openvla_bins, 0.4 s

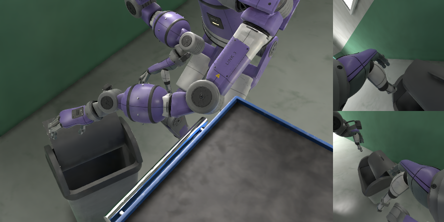R -40 -65 1495, -12 94 33, -96 -20 20, 96, tips 15 -12 123, 21 106 124, 4 106 126, -13 106 122. L -325 65 1370, -32 59 74, 94 7 34, 68, tips 15 -5 124, 21 -88 126, 4 -88 125, -13 -88 122. Camera 1686, 1 -68 -74

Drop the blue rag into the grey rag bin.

done
